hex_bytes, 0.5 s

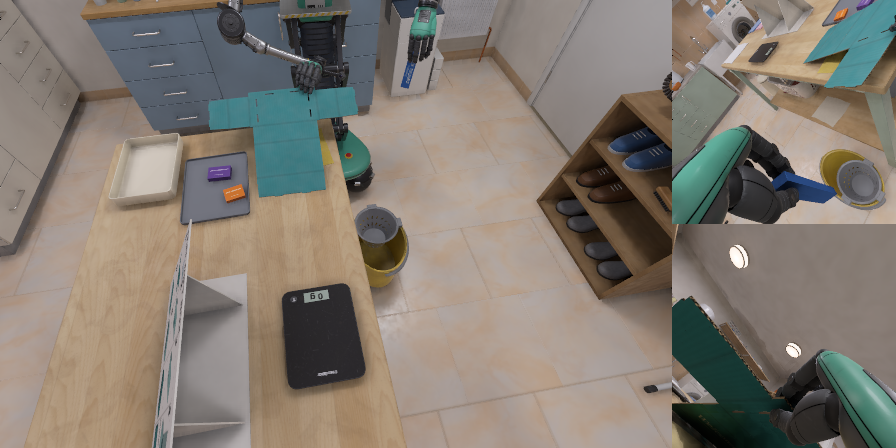R -104 665 979, -24 26 -94, 13 -95 -29, 0, tips 16 37 124, 21 49 125, 5 49 125, -12 48 119, -28 48 109. L 242 598 1056, 1 100 0, 28 0 96, 8, tips 15 -34 124, 21 -57 126, 4 -57 126, -12 -50 122, -27 -52 109. Base. Camera 1657, -2 83 55, 100 2 0

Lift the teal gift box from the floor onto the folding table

86648381261E7D78CFFF08008008008008008007FF812804800800800800800800800800800800800800FFF7FE83E8168087E2813800800800800800800800800800800800800
